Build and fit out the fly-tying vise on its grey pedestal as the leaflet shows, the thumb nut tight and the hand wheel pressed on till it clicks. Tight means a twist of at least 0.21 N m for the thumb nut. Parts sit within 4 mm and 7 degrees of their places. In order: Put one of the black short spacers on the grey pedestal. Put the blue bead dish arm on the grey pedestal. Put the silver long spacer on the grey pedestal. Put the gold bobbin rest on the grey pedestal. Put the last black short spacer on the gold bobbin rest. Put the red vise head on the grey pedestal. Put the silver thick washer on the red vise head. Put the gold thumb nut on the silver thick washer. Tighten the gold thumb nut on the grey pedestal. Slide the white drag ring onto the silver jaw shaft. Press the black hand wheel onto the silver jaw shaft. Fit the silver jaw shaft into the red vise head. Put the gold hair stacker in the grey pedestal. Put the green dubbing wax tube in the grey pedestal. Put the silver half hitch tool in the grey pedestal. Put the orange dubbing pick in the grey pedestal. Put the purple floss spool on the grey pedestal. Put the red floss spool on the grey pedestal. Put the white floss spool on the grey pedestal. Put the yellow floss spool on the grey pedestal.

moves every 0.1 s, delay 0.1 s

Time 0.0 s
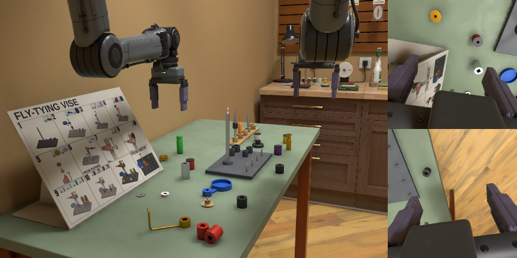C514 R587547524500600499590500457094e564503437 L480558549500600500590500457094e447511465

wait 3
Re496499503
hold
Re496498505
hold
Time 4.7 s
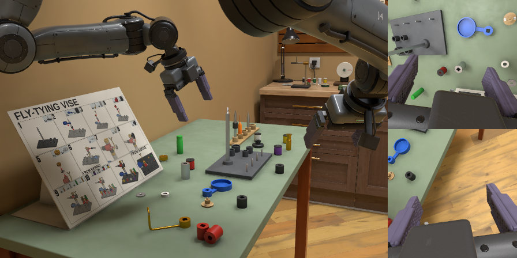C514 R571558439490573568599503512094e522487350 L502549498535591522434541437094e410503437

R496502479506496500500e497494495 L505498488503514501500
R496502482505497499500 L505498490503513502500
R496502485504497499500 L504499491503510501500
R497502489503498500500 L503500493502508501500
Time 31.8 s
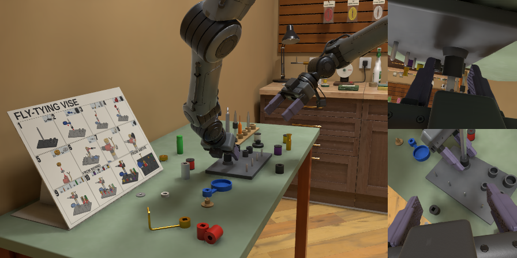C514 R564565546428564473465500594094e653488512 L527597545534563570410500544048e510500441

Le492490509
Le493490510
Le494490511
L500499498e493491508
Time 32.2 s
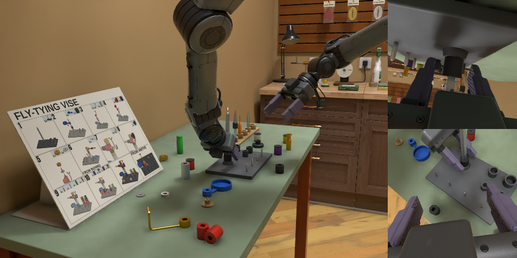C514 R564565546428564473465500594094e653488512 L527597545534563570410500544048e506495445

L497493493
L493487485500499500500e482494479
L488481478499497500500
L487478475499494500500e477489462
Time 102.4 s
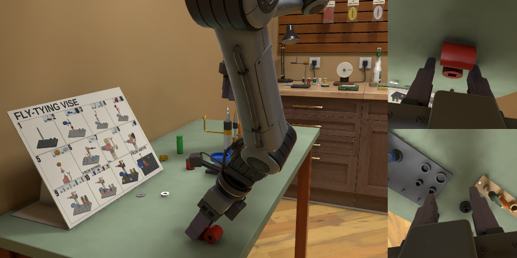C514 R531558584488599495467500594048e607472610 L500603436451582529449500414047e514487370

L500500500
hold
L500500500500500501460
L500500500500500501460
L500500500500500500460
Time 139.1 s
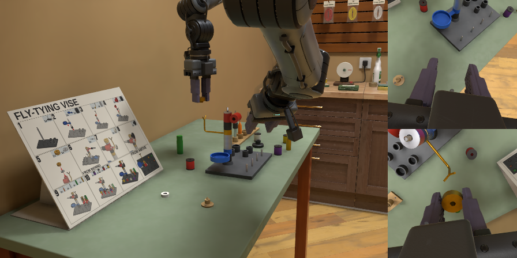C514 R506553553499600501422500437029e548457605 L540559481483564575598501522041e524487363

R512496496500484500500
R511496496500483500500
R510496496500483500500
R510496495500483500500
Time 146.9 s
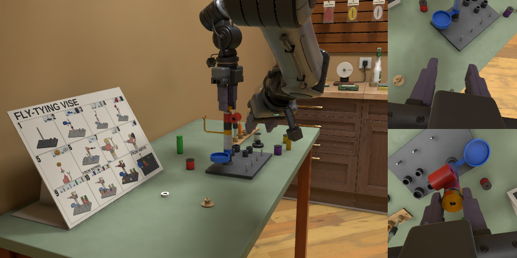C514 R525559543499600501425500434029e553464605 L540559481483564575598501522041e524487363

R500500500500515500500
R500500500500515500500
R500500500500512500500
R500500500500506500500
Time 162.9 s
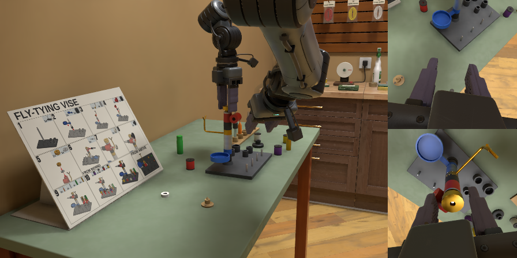C514 R527559542501600501448500585046e562476603 L540559481483564575598501522041e524487363

R500500500500470500500
R500500500500470500500
R500500500500470500500
R500500500500470500500
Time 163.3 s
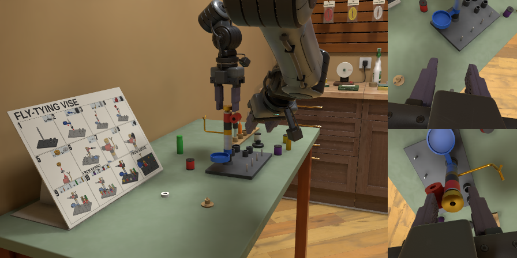C514 R526559542500600501415500553046e561475603 L540559481483564575598501522041e524487363

R500500500500470500500
R500500500500470500500
R500499500500470500500
R500500500500470500500
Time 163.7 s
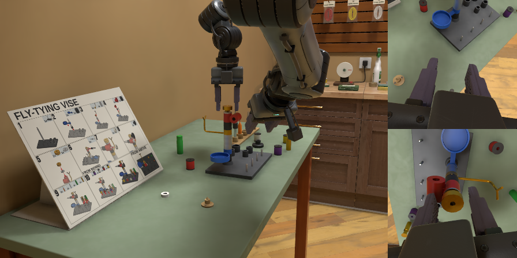C514 R526559543500600501400500509046e560474603 L540559481483564575598501522041e524487363

R500500500500470500500
R500500500500470500500
R500500500500470500500
R500500501500470500500
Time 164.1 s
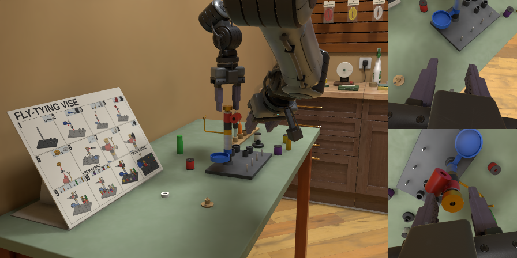C514 R526559543499600501407500463046e560473604 L540559481483564575598501522041e524487363

R500500501500470500500
R500500500500470500500
R500500500500470500500
R500500500500470500500
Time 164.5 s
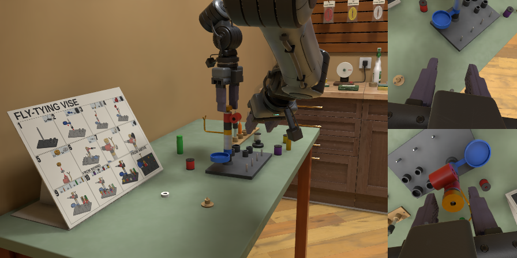C514 R525559543499600501434500425046e559472604 L540559481483564575598501522041e524487363

R500500500500470500500
R500500499500470500500
R500500499500470500500
R500500500500476500500
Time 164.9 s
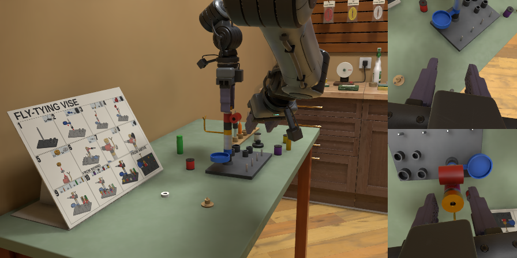C514 R525559542499600500474500403046e559471604 L540559481483564575598501522041e524487363

R500500501500488500500
hold
R500500500
hold
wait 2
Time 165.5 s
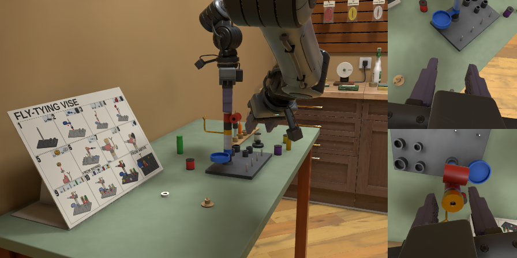C514 R525559542499600500490500400046e558470604 L540559481483564575598501522041e524487363

hold
R500500500500500500497
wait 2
R500500500500500500497
hold
R500500500500500500497
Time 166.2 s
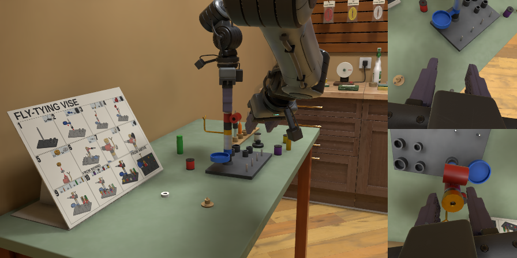C514 R525559542499600500490500400040e558470604 L540559481483564575598501522041e524487363

hold
R500500500500500500497
hold
R500500500500500500497
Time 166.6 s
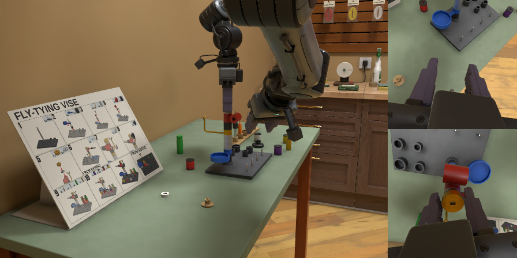C514 R525559542499600500490500400034e558470604 L540559481483564575598501522041e524487363

hold
R500500500500500500497
hold
R500500500500500500497
hold
R500500500500500500497
R500500500500500500497
hold
R500500500500500500497
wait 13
R500500500500508500500
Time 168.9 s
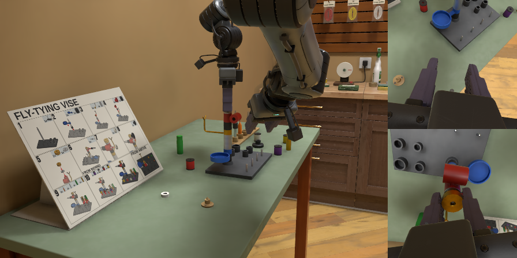C514 R525559542499600500490500400030e558470604 L540559481483564575598501522041e524487363

R500500500500523500500
R500500500500535500500
R500500500500539500500
R500500500500539500500
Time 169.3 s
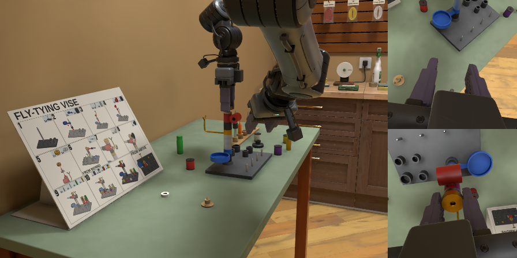C514 R525559542499600501453500412030e559471604 L540559481483564575598501522041e524487363

R500500500500538500500
R500500500500538500500
R500500500500539500500
R500500500500539500500
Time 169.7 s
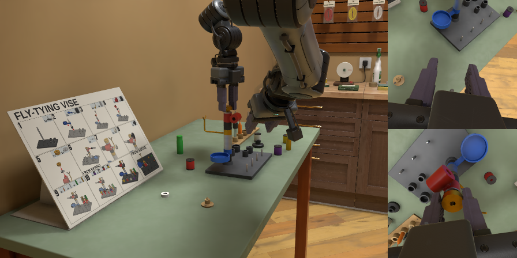C514 R526559543499600501412500453030e560473603 L540559481483564575598501522041e524487363

R500500500500539500500
R500500500500539500500
R500500500500539500500
R500500500500539500500
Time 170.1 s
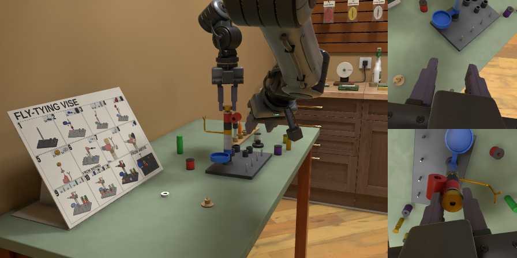C514 R526559543500600501401500511030e561475603 L540559481483564575598501522041e524487363

R500500500500539500500
R500500500500539500500
R500500500500539500500
R500500500500538500500
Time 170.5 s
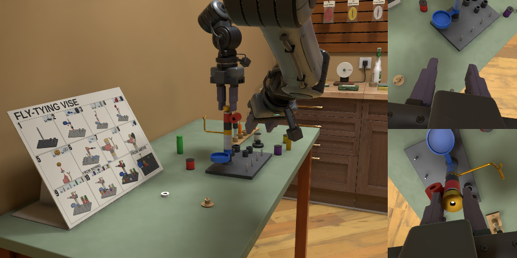C514 R526559542501600501424500565030e563477602 L540559481483564575598501522041e524487363

R500500500500539500500
R500500500500539500500
R500500500500539500500
R500500500500539500500
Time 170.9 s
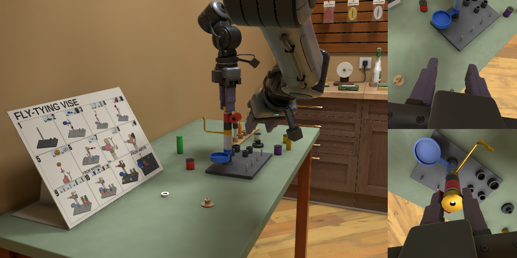C514 R527559542501600500474500596030e564479602 L540559481483564575598501522041e524487363

R500500500500531500500
R500500500500515500500
R500500500500504500500
hold
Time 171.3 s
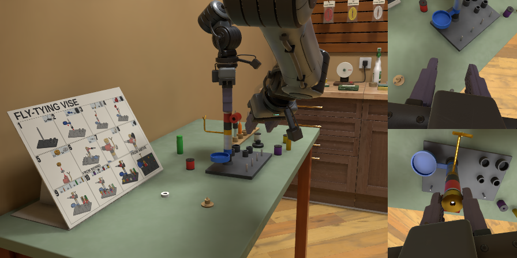C514 R527559542501600500510500600030e564479602 L540559481483564575598501522041e524487363

hold
R500500500500500500516
hold
hold
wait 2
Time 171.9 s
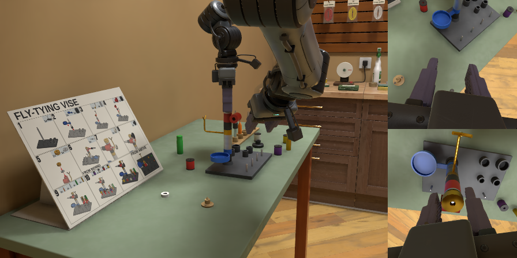C514 R527559542501600500510500599044e564479602 L540559481483564575598501522041e524487363

hold
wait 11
R500500500500494500500
R500500500500482500500
R500500500500473500500
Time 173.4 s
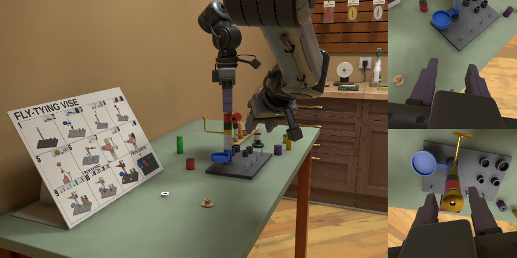C514 R527559542501600500506500600046e564479602 L540559481483564575598501522041e524487363

R500500500500470500500
R500500500500470500500
R500500500500470500500
R500500500500470500500
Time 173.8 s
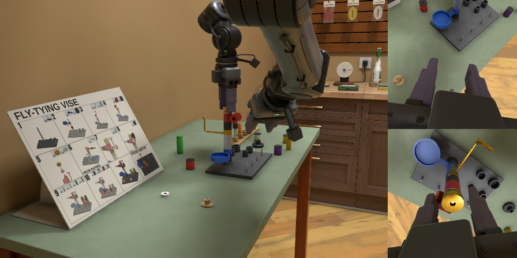C514 R527559542501600500463500593046e563478602 L540559481483564575598501522041e524487363

R500500500500470500500
R500500500500470500500
R500500501500470500500
R500500501500470500500
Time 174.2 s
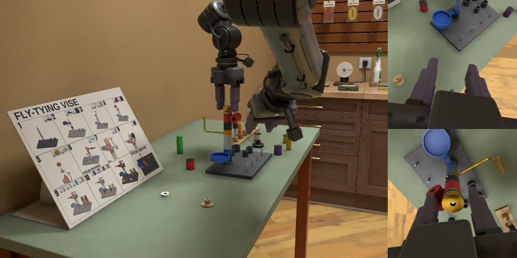C514 R526559542501600501426500567046e562477602 L540559481483564575598501522041e524487363

R500500500500470500500
R500500500500470500500
R500500500500470500500
R500500500500470500500
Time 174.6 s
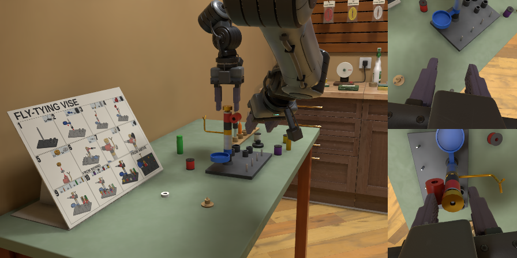C514 R526559543501600501403500526046e562476603 L540559481483564575598501522041e524487363

R500500500500470500500
R500500500500470500500
R500500500500470500500
R500500500500470500500
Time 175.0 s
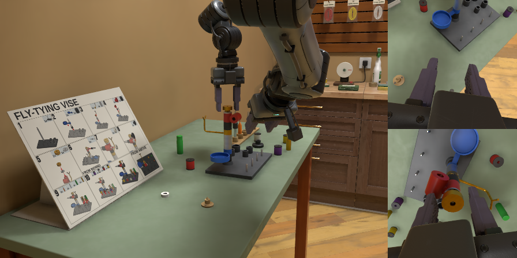C514 R526559543500600501402500480046e561475603 L540559481483564575598501522041e524487363

R500499500500470500500
R500499500500470500500
R500500500500470500500
R500501499500470500500
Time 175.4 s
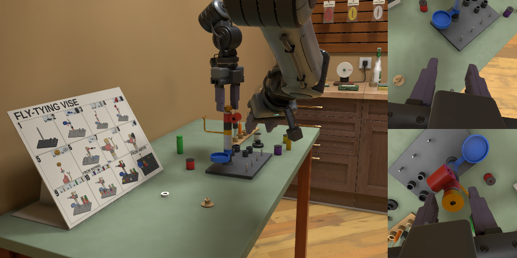C514 R525559543499600501421500438046e560474603 L540559481483564575598501522041e524487363

R500500500500470500500
R500500500500470500500
R500500500500470500500
R500500499499470500500
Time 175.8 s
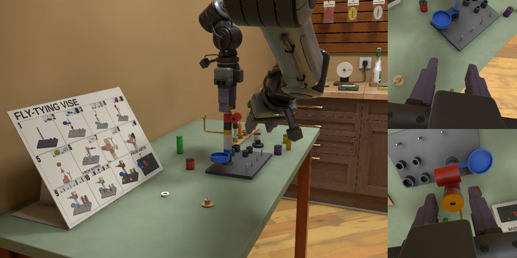C514 R525559542499600501458500409046e560473604 L540559481483564575598501522041e524487363

R500500500499476500500
R500500501500488500500
hold
hold
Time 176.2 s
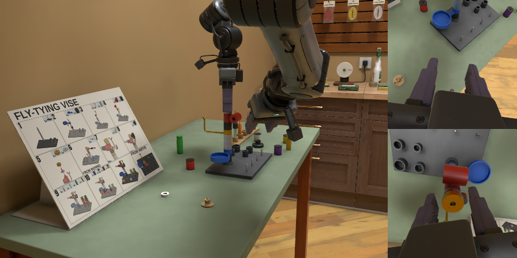C514 R525559542499600500490500400046e560472604 L540559481483564575598501522041e524487363

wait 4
R500500500500500500497
hold
hold
R500500500500500500497
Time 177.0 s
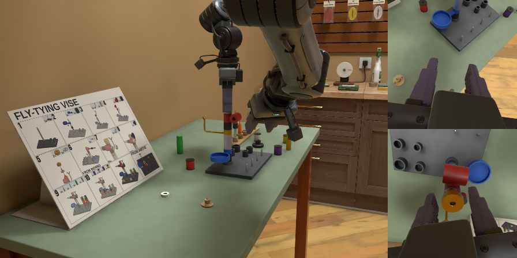C514 R525559542499600500490500400042e560472604 L540559481483564575598501522041e524487363

hold
R500500500500500500497
hold
R500500500500500500497
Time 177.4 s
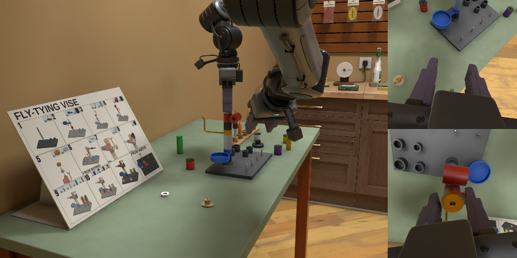C514 R525559542499600500490500400036e560472604 L540559481483564575598501522041e524487363

hold
R500500500500500500497
hold
R500500500500500500497
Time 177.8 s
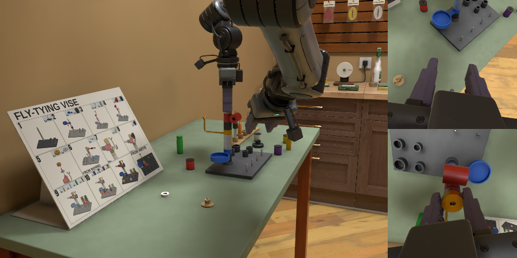C514 R525559542499600500490500400030e560472604 L540559481483564575598501522041e524487363

hold
R500500500500500500497
R500500500500500500497
R500500500500500500497
hold
R500500500500500500497
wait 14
R500500500500508500500
R500500500500523500500
R500500500500535500500
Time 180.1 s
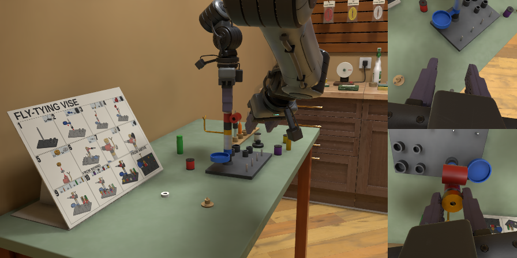C514 R525559542499600500480500402030e560472604 L540559481483564575598501522041e524487363

R500500500500538500500
R500500500500539500500
R500500500500539500500
R500500500500539500500
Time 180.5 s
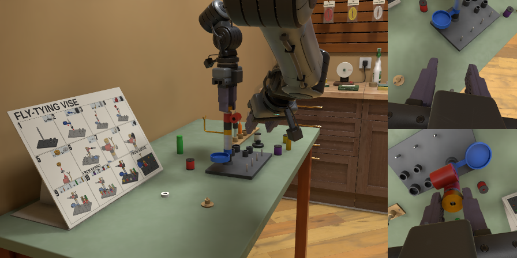C514 R525559543499600501429500429030e561474603 L540559481483564575598501522041e524487363

R500500500500539500500
R500500500500539500500
R500500500500539500500
R500500500500539500500
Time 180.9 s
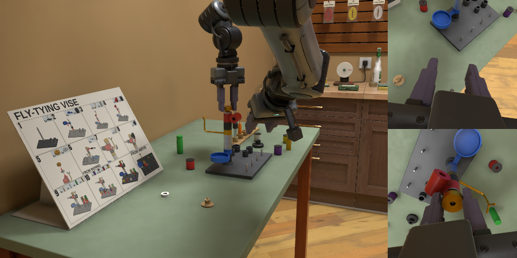C514 R526559543500600501402500481030e562476603 L540559481483564575598501522041e524487363

R500500500500539500500
R500500500500538500500
R500500500500538500500
R500500500500539500500
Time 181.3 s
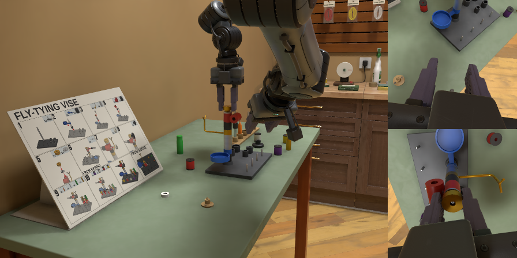C514 R526559543500600501408500539030e563478602 L540559481483564575598501522041e524487363

R500500500500539500500
R500500500500539500500
R500500500500539500500
R500500500500539500500
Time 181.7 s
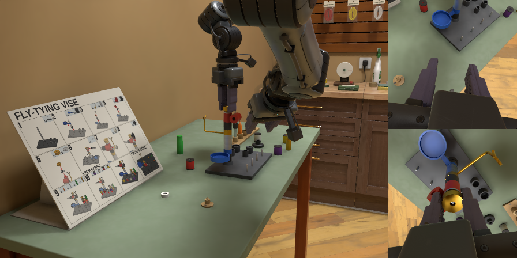C514 R527559542501600501447500585030e564479602 L540559481483564575598501522041e524487363

R500500500500539500500
R500500500500539500500
R500500500500531500500
R500500500500516500500
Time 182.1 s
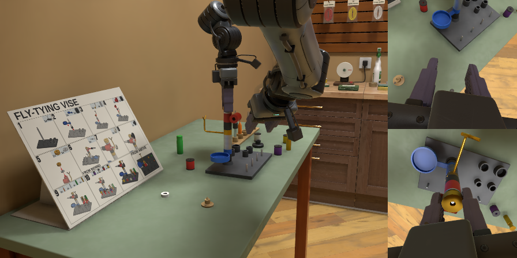C514 R527559542501600500502500600030e564479602 L540559481483564575598501522041e524487363

hold
hold
R500500500500500500516
hold
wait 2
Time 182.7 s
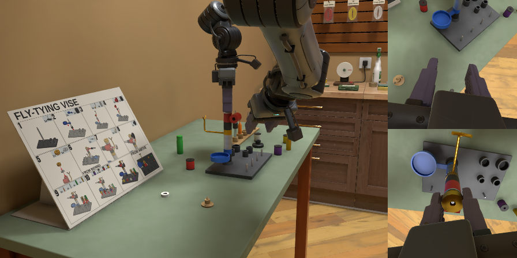C514 R527559542501600500510500599030e564479602 L540559481483564575598501522041e524487363

hold
hold
hold
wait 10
R500500500500494500500
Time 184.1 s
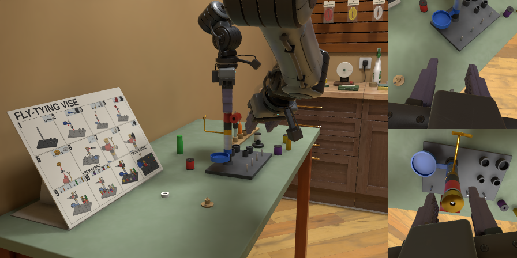C514 R527559542501600500510500599046e564479602 L540559481483564575598501522041e524487363

R500500500500482500500
R500500500500473500500
R500500500500470500500
R500500500500470500500
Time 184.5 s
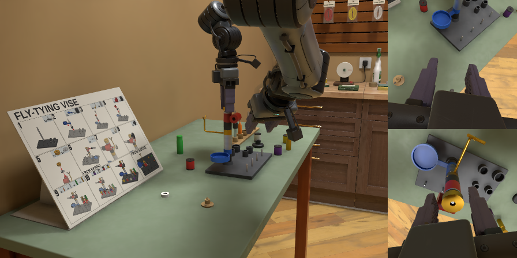C514 R527559542501600500480500598046e564478602 L540559481483564575598501522041e524487363

R500500500500470500500
R500500500500470500500
R500500500500470500500
R500500500500470500500
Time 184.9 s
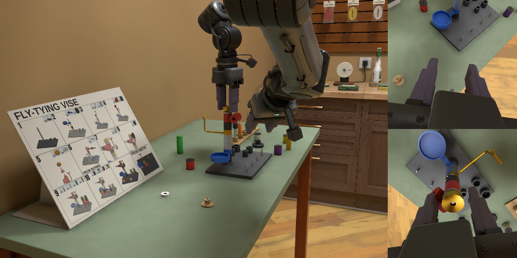C514 R527559542501600501438500579046e563478602 L540559481483564575598501522041e524487363

R500500501500470500500
R500500501500470500500
R500500500500470500500
R500500500500470500500
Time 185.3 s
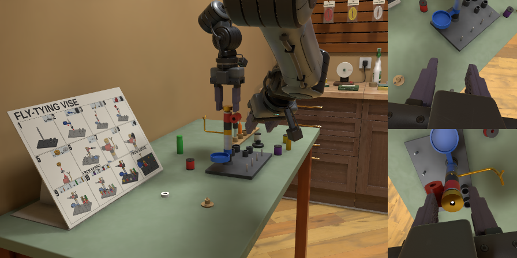C514 R526559543501600501410500543046e562477602 L540559481483564575598501522041e524487363

R500500500500470500500
R500500500500470500500
R500500500500470500500
R500500500500470500500
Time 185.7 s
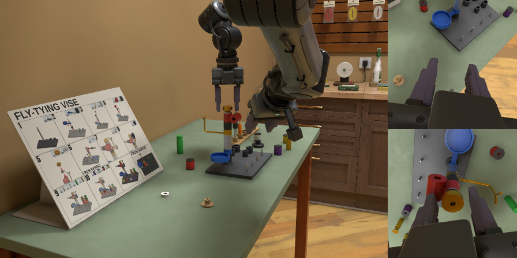C514 R526559543500600501400500498046e562476603 L540559481483564575598501522041e524487363

R500500500500470500500
R500500500500470500500
R500499500500470500500
R500499500500470500500
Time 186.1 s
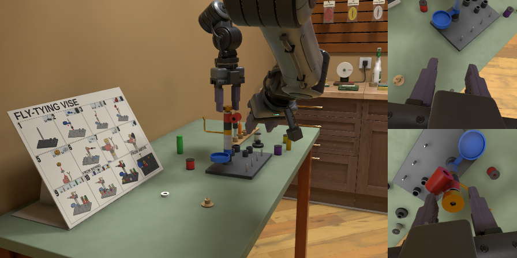C514 R526559543500600501412500453046e561475603 L540559481483564575598501522041e524487363

R500500500500470500500
R500501499500470500500
R500500500500470500500
R500500500500471500500
